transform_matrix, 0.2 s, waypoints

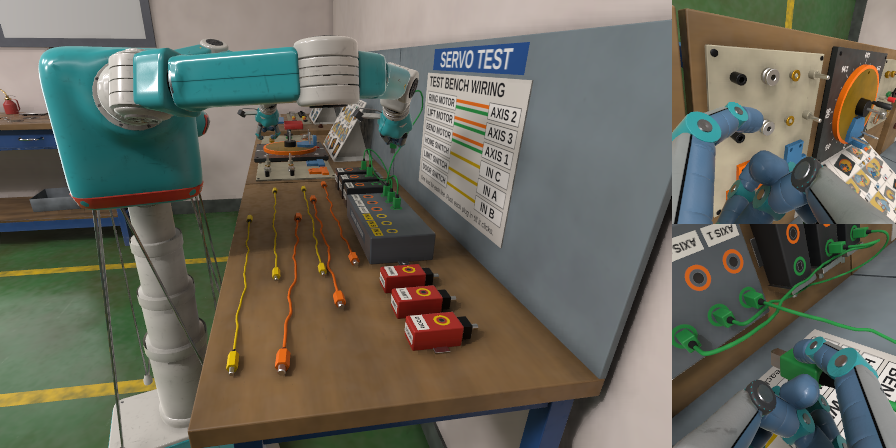R 601 -167 1057, 35 58 -74, 89 3 45, 0, tips 0 26 79, 18 0 126, 0 18 126, 15 0 93. L 406 397 1015, 8 68 -73, -64 60 48, 0, tips 0 -26 78, 28 0 123, 0 -28 123, 15 0 93. Base. Camera 66 -1019 1256, 37 84 -39, 92 -40 0
right matrix: -0.284 0.893 0.349 0.601 0.815 0.033 0.578 -0.167 0.505 0.449 -0.738 1.057; gripper: 0.000; thumb: 0.000 0.026 0.079; index: 0.018 0.000 0.126; middle: 0.000 0.018 0.126; ring: 0.015 0.000 0.093
left matrix: -0.765 -0.639 0.084 0.406 -0.428 0.601 0.675 0.397 -0.482 0.481 -0.733 1.015; gripper: 0.000; thumb: 0.000 -0.026 0.078; index: 0.028 0.000 0.123; middle: 0.000 -0.028 0.123; ring: 0.015 0.000 0.093
base: 0.000 0.000 0.000

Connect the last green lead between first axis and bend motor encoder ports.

right matrix: -0.284 0.893 0.349 0.600 0.815 0.034 0.578 -0.167 0.505 0.449 -0.738 1.057; thumb: 0.000 0.023 0.084; index: 0.006 0.000 0.121; middle: 0.000 0.006 0.121; ring: 0.019 0.000 0.083
left matrix: -0.765 -0.639 0.083 0.406 -0.429 0.601 0.674 0.397 -0.481 0.480 -0.734 1.016; thumb: 0.000 -0.023 0.085; index: 0.027 0.000 0.123; middle: 0.000 -0.028 0.124; ring: 0.018 0.000 0.084
base: -0.001 -0.005 0.100
